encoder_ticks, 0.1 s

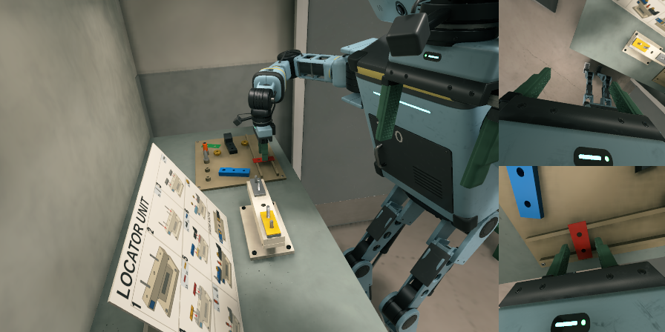R joints 105 80 -93 129 -98 82 61, 361 -365 897, -1 -1 -100, -20 -98 1, 48. L joints 149 51 -89 96 118 -115 52, 432 292 1239, 0 0 -100, 0 -100 0, 110. Torso joints 432. Base. Camera 721 501 1407, -28 -81 -51, -93 36 -5
3244,2959,991,3513,929,2986,2739,48,3749,2626,1041,3146,3390,735,2645,110,432,0,0,2048

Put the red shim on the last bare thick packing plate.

3241,2959,990,3513,925,2983,2742,48,3749,2626,1041,3146,3390,735,2645,110,432,0,0,2048
